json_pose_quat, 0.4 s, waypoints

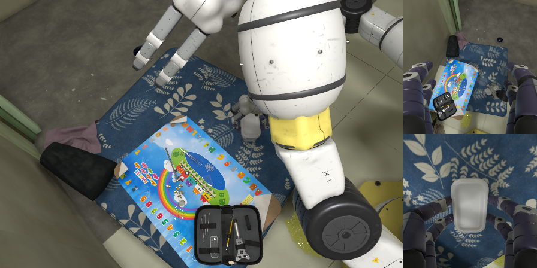R 799 -325 170, 7 3 -100, -94 -33 -8, 90, tips 29 -57 234, 29 59 234, -29 58 234, -29 -58 234. L 946 -46 975, 57 -8 -82, -16 -99 -1, 202, tips 29 117 235, 29 -117 235, -29 -117 235, -29 117 235. Camera 683 406 1454, 23 -41 -88, -94 -33 -9
{"right": {"position": [0.799, -0.325, 0.170], "rotation": [0.033, -0.817, 0.576, -0.020], "gripper": 0.090, "thumb": [0.029, -0.057, 0.234], "index": [0.029, 0.059, 0.234], "middle": [-0.029, 0.058, 0.234], "ring": [-0.029, -0.058, 0.234]}, "left": {"position": [0.946, -0.046, 0.975], "rotation": [0.017, 0.950, -0.076, 0.301], "gripper": 0.202, "thumb": [0.029, 0.117, 0.235], "index": [0.029, -0.117, 0.235], "middle": [-0.029, -0.117, 0.235], "ring": [-0.029, 0.117, 0.235]}}

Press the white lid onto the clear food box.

{"right": {"position": [0.805, -0.323, 0.169], "rotation": [0.027, -0.817, 0.576, -0.018], "gripper": 0.076, "thumb": [0.029, -0.029, 0.228], "index": [0.029, 0.017, 0.224], "middle": [-0.029, 0.016, 0.224], "ring": [-0.029, -0.017, 0.224]}}
